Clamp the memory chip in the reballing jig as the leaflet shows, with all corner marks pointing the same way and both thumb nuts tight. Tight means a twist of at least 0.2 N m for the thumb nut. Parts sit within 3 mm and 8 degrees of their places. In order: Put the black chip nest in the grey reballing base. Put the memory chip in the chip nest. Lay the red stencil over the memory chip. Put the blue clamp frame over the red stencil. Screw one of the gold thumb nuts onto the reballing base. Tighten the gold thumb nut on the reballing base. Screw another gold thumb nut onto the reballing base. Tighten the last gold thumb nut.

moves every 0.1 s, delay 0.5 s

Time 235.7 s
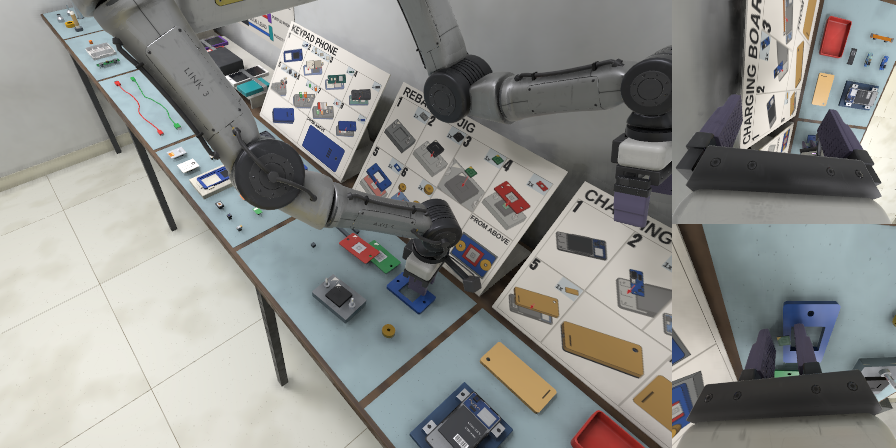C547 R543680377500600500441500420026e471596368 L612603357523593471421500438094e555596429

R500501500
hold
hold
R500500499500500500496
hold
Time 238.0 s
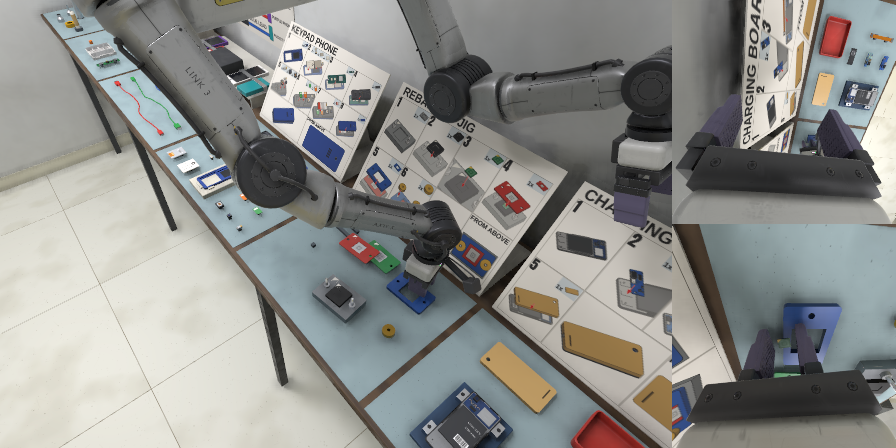C547 R543681377500600500441500420025e471595369 L612603357523593471421500438094e555596429

R501500501
hold
R500500501500500500497
hold
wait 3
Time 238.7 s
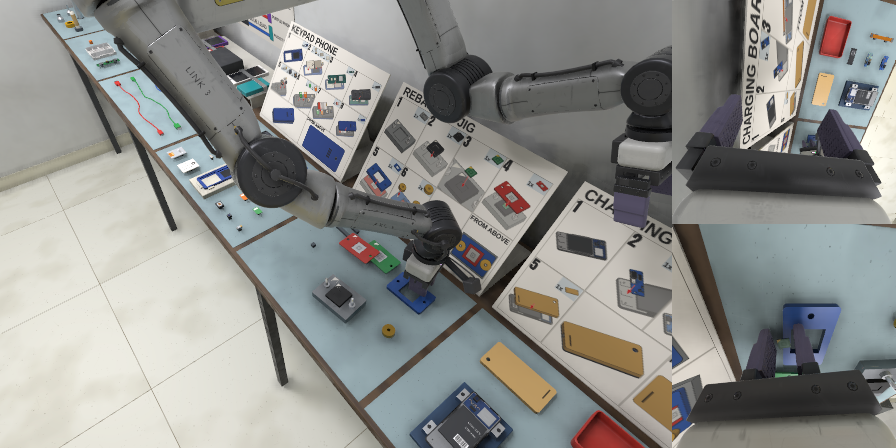C547 R543681377500600500441500420024e472595369 L612603357523593471421500438094e555596429

R500500500500500500497
hold
R500500500500500500497
hold
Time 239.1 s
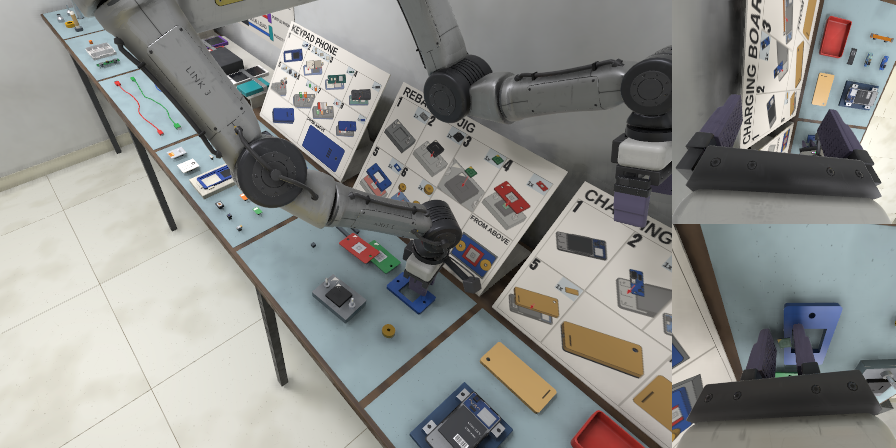C547 R543681377500600500441500420021e472595369 L612603357523593471421500438094e555596429

R500500500500500500497
hold
hold
hold
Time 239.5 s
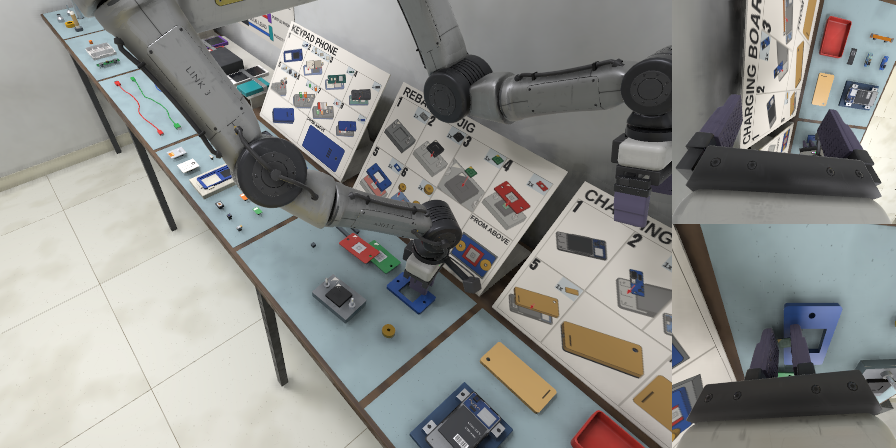C547 R543681377500600500441500420015e472595369 L612603357523593471421500438094e555596429

hold
hold
hold
R500499500
R500498500
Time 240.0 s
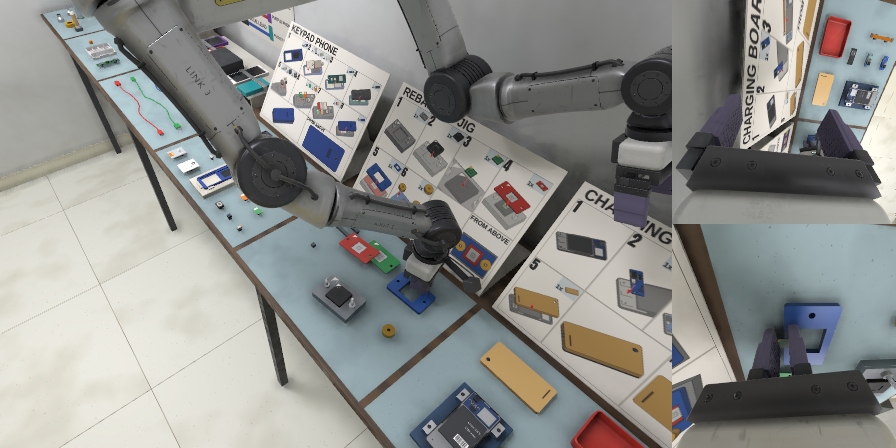C547 R543681377500600500441500420014e472595369 L612603357523593471421500438094e555596429

R500498500
R500497500
R500494500
R499491500
R498490500
R497489500500499500500
R495489500500495500500
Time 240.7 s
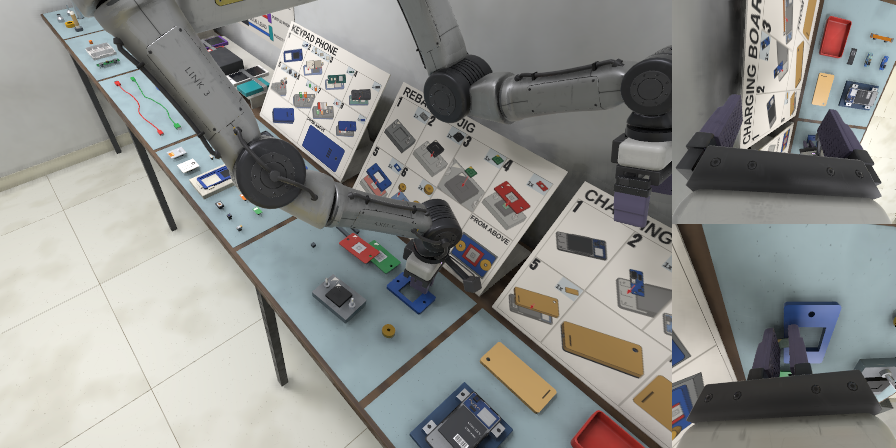C547 R543679377500600500441500420014e471596368 L612603357523593471421500438094e555596429

R494489499500490500500
R492489499500486500500
R490488500501484500500
R488489500501483500500
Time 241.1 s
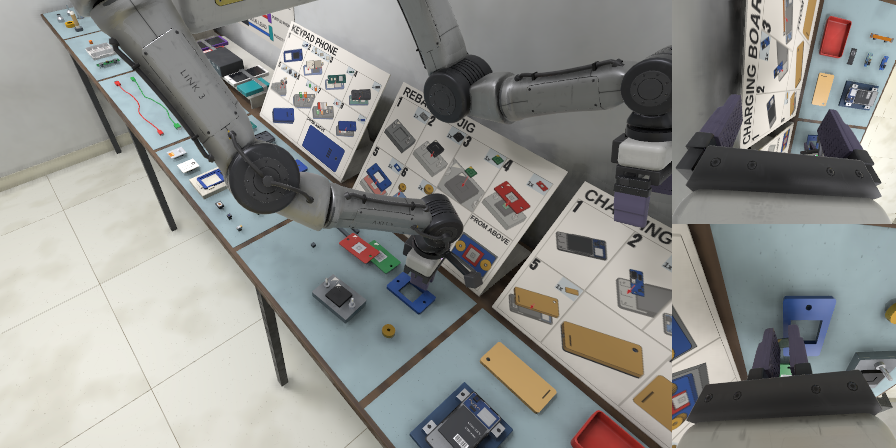C547 R542676377500600500441500419014e468596366 L612603357523593471421500438094e555596429

R486490500500483500500
R484491500500482500500
R482492500500481500500
R480494499500481501500
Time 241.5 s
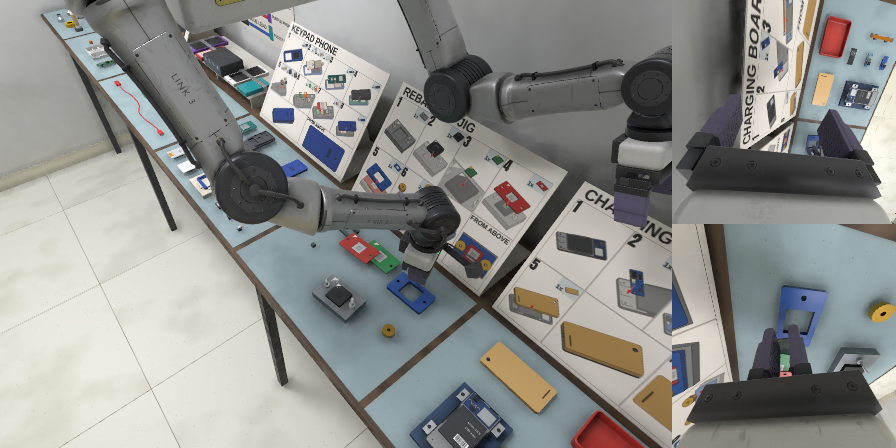C547 R539671377500600500456500410014e464597360 L612603357523593471421500438094e555596429

R478496499500481501500e485496481
R477497498500480500500
R477498497500480500500
R476499497500480500500
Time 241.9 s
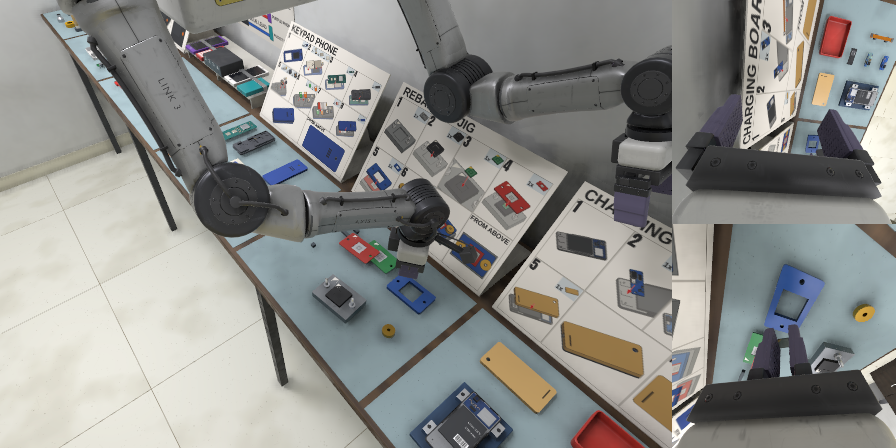C547 R533667377501600500480500402014e458597354 L612603357523593471421500438094e555596429

R476500497500480500500
R476502496500481500500
R477503496500481501500
R479504496501482501500
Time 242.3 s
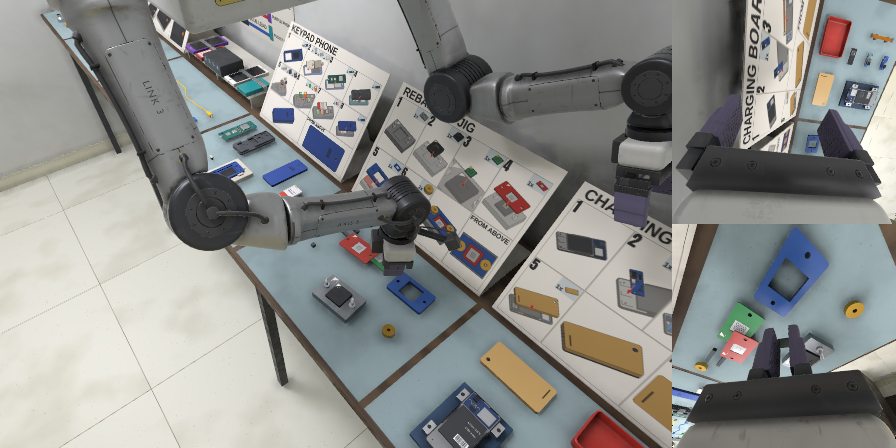C547 R523666376500600500508500400014e451595346 L612603357523593471421500438094e555596429

R481505496501482500500
R482505495500483500500
R483506495500483500500
R485506495500484500500
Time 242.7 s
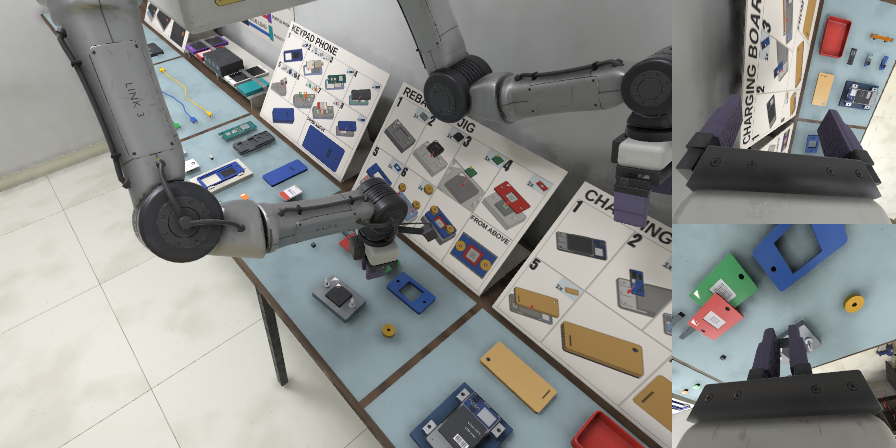C547 R514666375500600500536500407014e444594340 L612603357523593471421500438094e555596429

R487506495500486500500
R489505495500488500500
R491505495500490500500
R493505496500494500500e499496495
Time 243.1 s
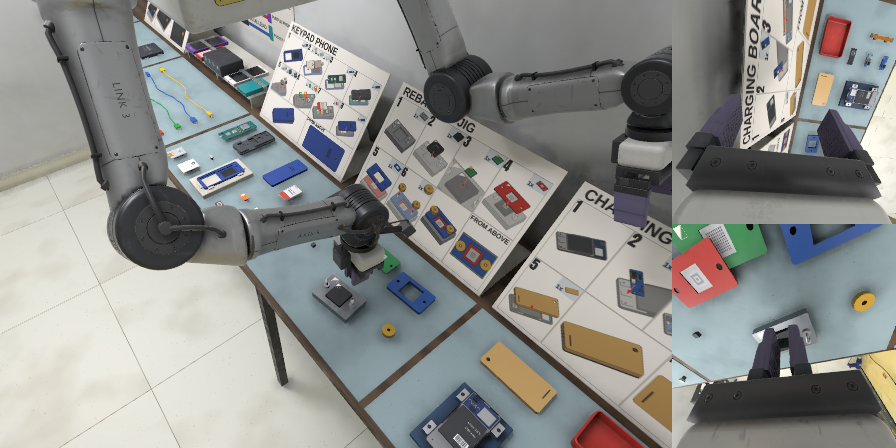C547 R506668373500600500558500418014e440592336 L612603357523593471421500438094e555596429

R494506496
hold
hold
hold
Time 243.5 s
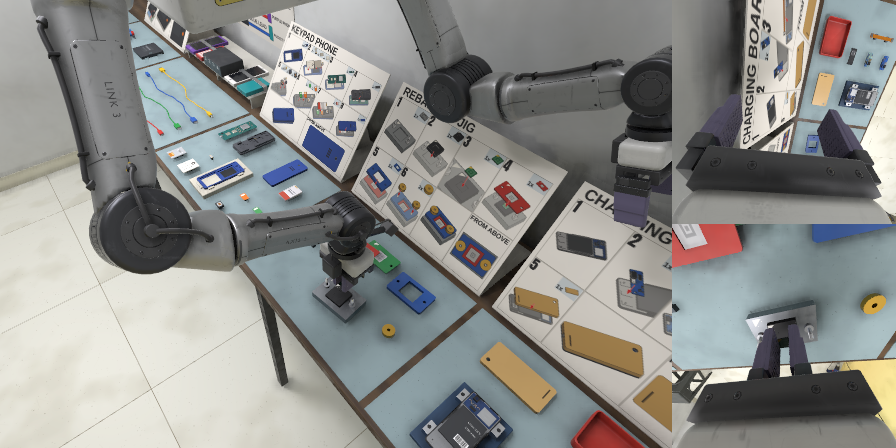C547 R501670371500600500571500430014e437590333 L612603357523593471421500438094e555596429

hold
hold
R500503500
R500506501
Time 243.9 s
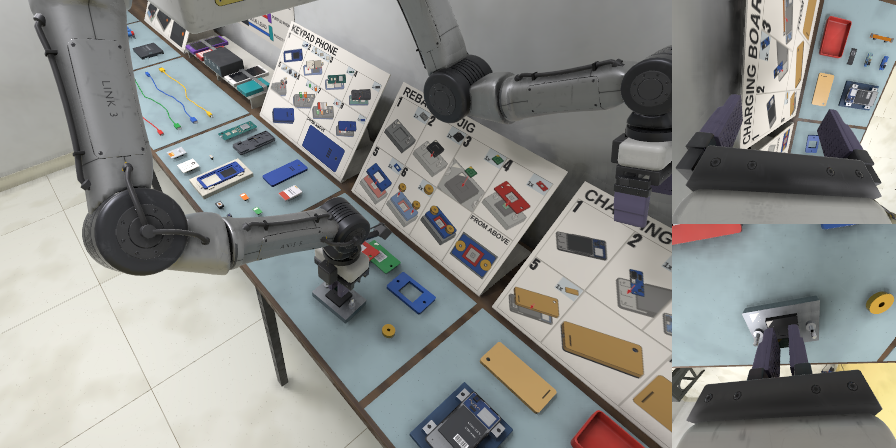C547 R500672370500600500573500431014e437589332 L612603357523593471421500438094e555596429

R500508501
R500509501
R500508500
R501507501
R501504501
hold
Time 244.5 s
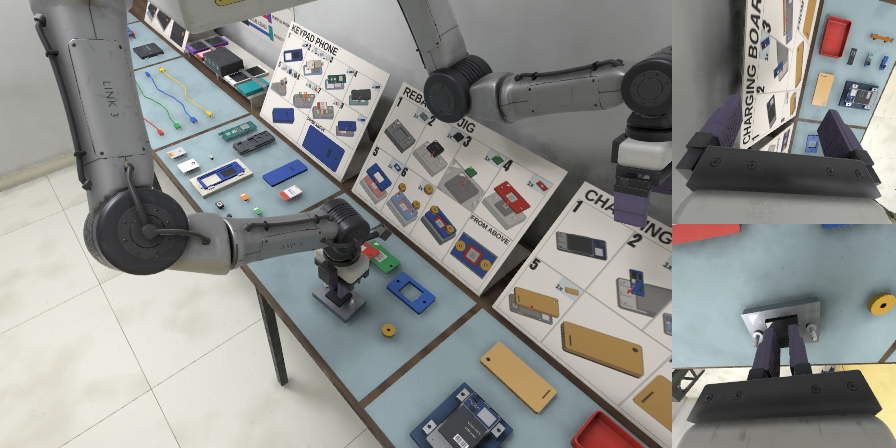C547 R500674370500600500573500431014e437590333 L612603357523593471421500438094e555596429

hold
hold
hold
hold
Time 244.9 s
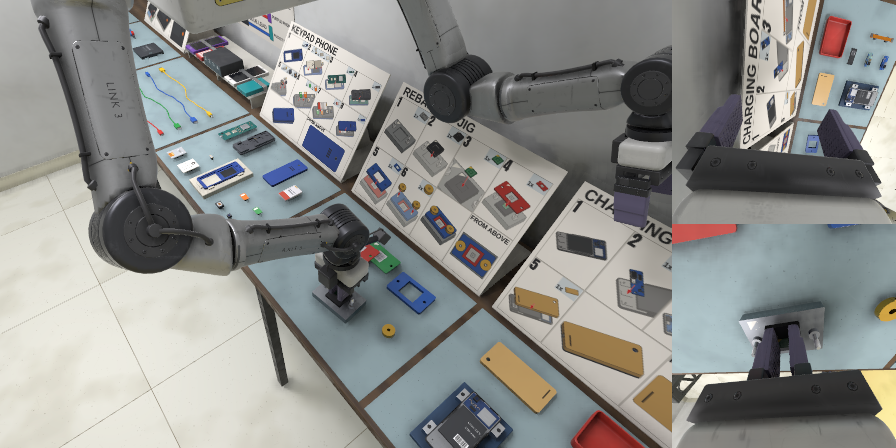C547 R500677370500600500573500431014e438591335 L612603357523593471421500438094e555596429

hold
R499500500
hold
R499501500
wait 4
R500501500
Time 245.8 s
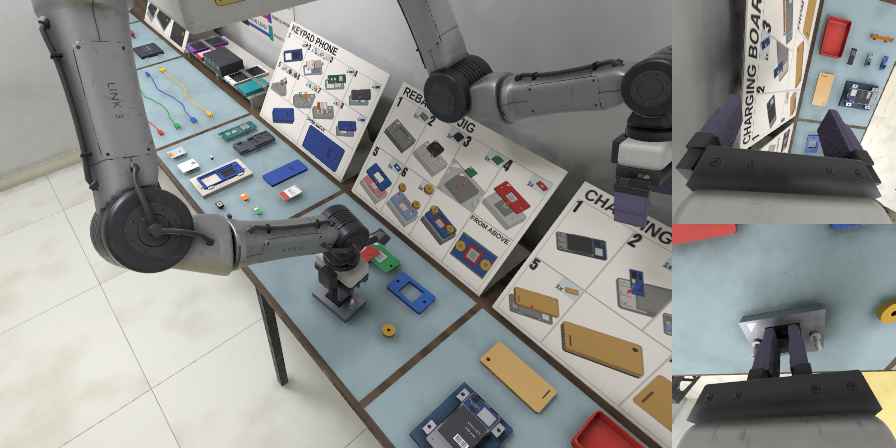C547 R500677370500600500573500431014e437591335 L612603357523593471421500438094e555596429

hold
hold
hold
hold
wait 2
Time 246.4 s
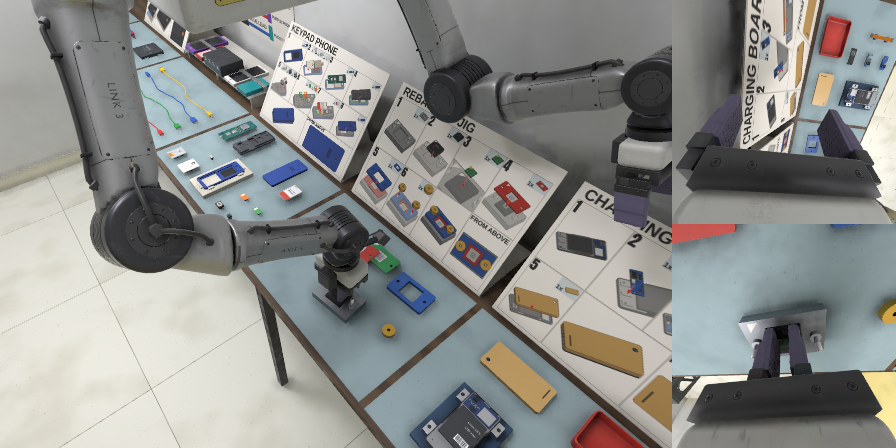C547 R500677370500600500573500431014e437591335 L612603357523593471421500438094e555596429

hold
hold
hold
R501499500
hold
hold
hold
hold
hold
R500501500
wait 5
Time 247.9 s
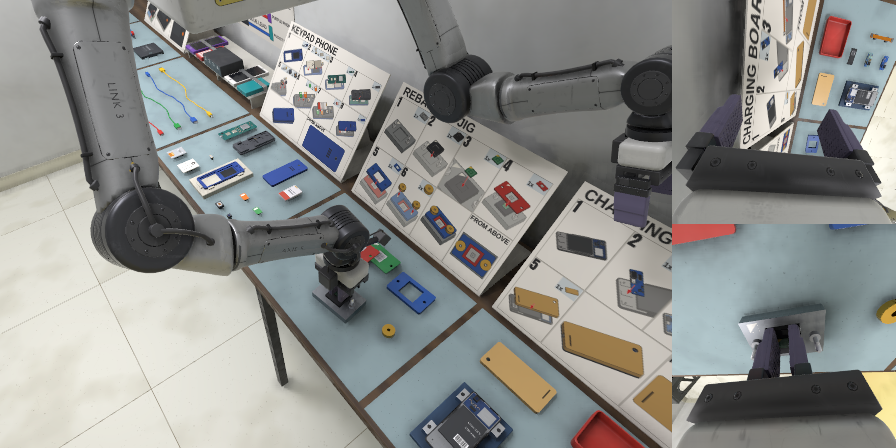C547 R500677370500600500573500431014e438591335 L612603357523593471421500438094e555596429

hold
R500500500500499500511
hold
R500500500500500500500
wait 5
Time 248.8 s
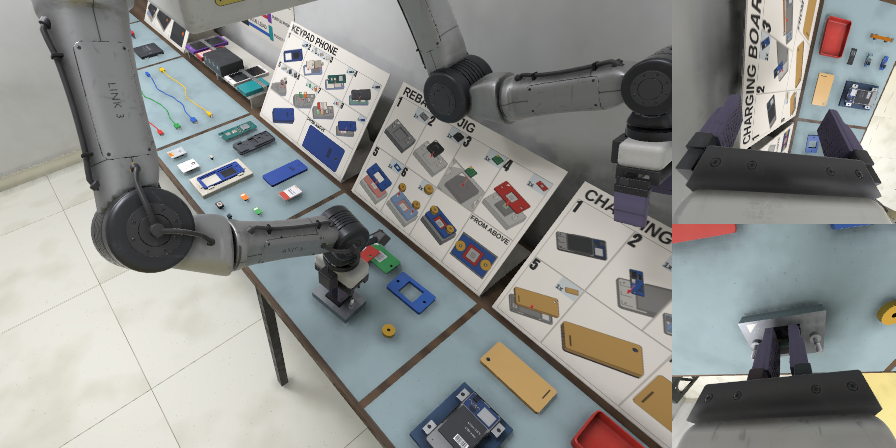C547 R500677370500600500573500432025e438591335 L612603357523593471421500438094e555596429

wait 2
R499494500
R499487500
R500483500
R500484500500501500533
R500490501500504500500
R500495501500509500500
R501497502500513500500
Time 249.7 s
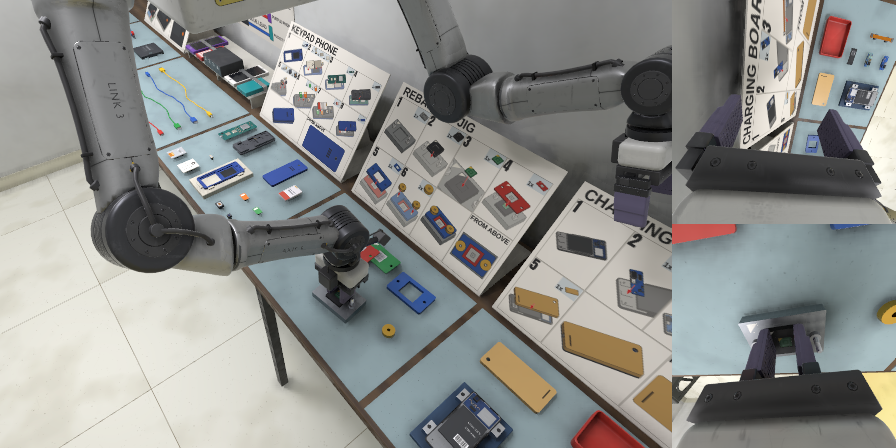C547 R500675370500600500573500432025e437591334 L612603357523593471421500438094e555596429

R502497503500515500500
R503497505500517500500
R503497507500519500500
R503498509500519500500
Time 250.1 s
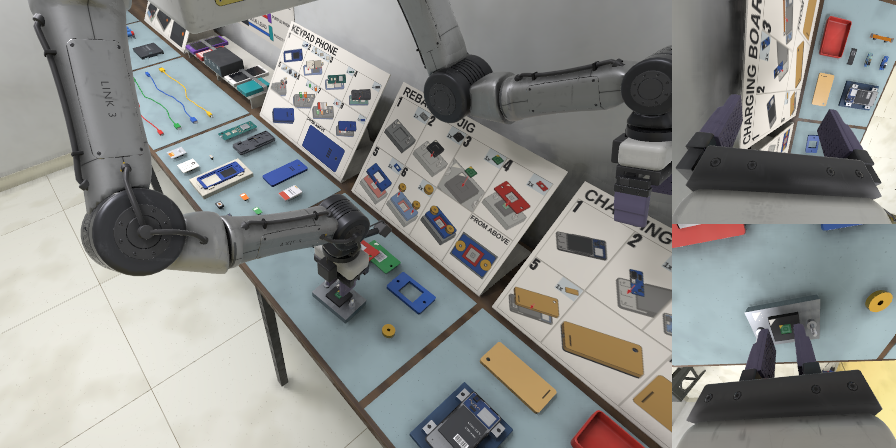C547 R500670370500600500570500429034e436590332 L612603357523593471421500438094e555596429

R502499510500519500500
R502500511500520500500
R503500512500519500500
R503500513500518500500e502507511
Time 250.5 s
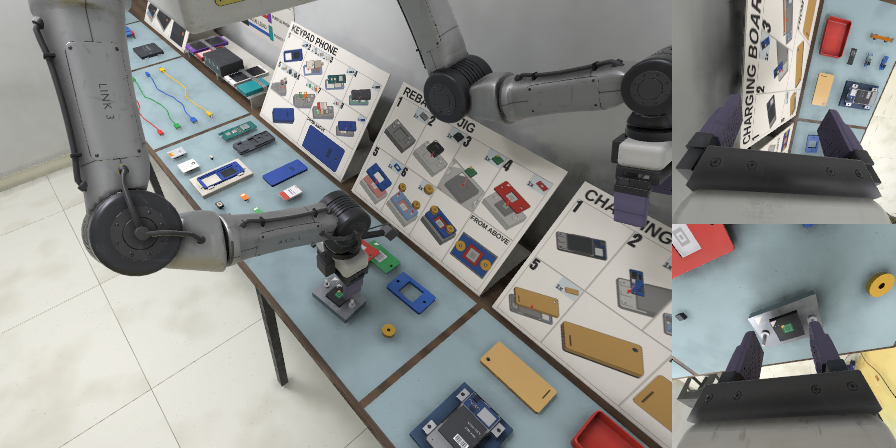C547 R501669372500600500553500415058e434592335 L612603357523593471421500438094e555596429

R503501513500516500500
R502501511500514500500
R501501510500512500500
R501500507500507500500
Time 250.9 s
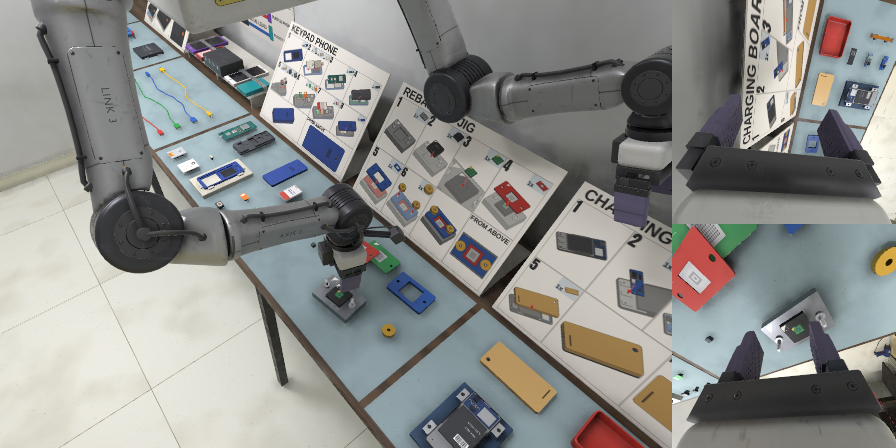C547 R501669376500600500527500404058e433596340 L612603357523593471421500438094e555596429

hold
hold
hold
R501501508500504500500
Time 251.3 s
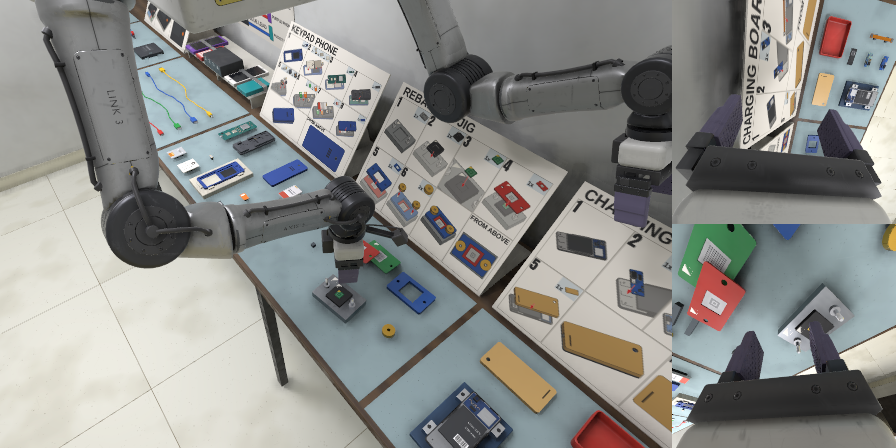C547 R503669381500600500505500400058e433599345 L612603357523593471421500438094e555596429

R503501516500509500500
R504501523499513499500
R505501525499516499500
R505502525499518499500
